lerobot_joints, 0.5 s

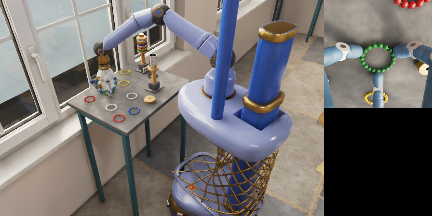R joints -16 59 36 75 -37 57 75, 519 337 804, 0 0 -100, 96 -29 0, 52, tips 0 -34 135, 29 17 135, -30 17 135. Torso joints 499. Base. Camera -609 891 1609, 62 -51 -60, -64 -76 -2
{"j1.pos": -15.9, "j2.pos": 59.4, "j3.pos": 35.8, "j4.pos": 74.8, "j5.pos": -36.7, "j6.pos": 57.2, "j7.pos": 75.0, "grip.pos": 37, "thumb_x.pos": 0.0, "thumb_y.pos": -34.2, "thumb_z.pos": 135.2, "index_x.pos": 29.3, "index_y.pos": 16.8, "index_z.pos": 135.3, "middle_x.pos": -29.7, "middle_y.pos": 17.5, "middle_z.pos": 135.5, "t1.pos": 499.1, "forward.pos": 0.0, "left.pos": 0.0, "turn_left.pos": 0.0}

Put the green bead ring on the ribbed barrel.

{"j1.pos": -15.9, "j2.pos": 59.3, "j3.pos": 35.7, "j4.pos": 74.7, "j5.pos": -36.7, "j6.pos": 57.3, "j7.pos": 74.9, "grip.pos": 25, "thumb_x.pos": 0.0, "thumb_y.pos": -30.5, "thumb_z.pos": 134.9, "index_x.pos": 24.8, "index_y.pos": 13.9, "index_z.pos": 134.8, "middle_x.pos": -24.8, "middle_y.pos": 14.7, "middle_z.pos": 134.9, "t1.pos": 498.9, "forward.pos": 0.0, "left.pos": 0.1, "turn_left.pos": 0.0}
